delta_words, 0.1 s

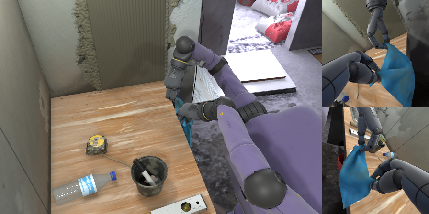R 55 810 867, -1 100 -2, -50 -2 -86, 0, tips 16 37 106, 26 51 106, 7 51 106. L 93 811 743, -17 98 12, 81 21 -55, 0, tips 17 -36 107, 26 -50 108, 7 -50 108. Camera 933, 0 71 71, 100 0 0

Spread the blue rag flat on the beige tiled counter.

R left 31 down 18 near 7 tipnear 1 tipleft 1t505532481i500479488m500488495 L left 31 down 18 near 8 tipleft 1t505463480i500524486m500516493
